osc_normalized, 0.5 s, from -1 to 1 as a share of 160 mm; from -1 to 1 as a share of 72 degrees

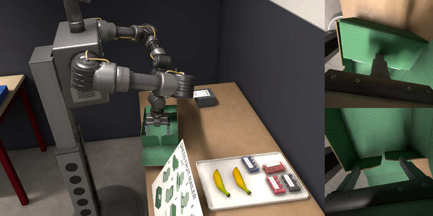R 345 -52 875, -4 1 -100, 97 -22 -4, 100. L 406 161 890, -3 -12 -99, 97 -23 0, 0. Base. Camera 166 -1257 1835, 15 82 -55, 98 -21 -5

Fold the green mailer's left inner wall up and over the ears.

[0.000, -0.002, 0.001, 0.000, 0.000, 0.000, -0.82, -0.005, -0.017, -0.248, 0.061, -0.088, 0.002, 1.00, 0.000, 0.000, 0.000]
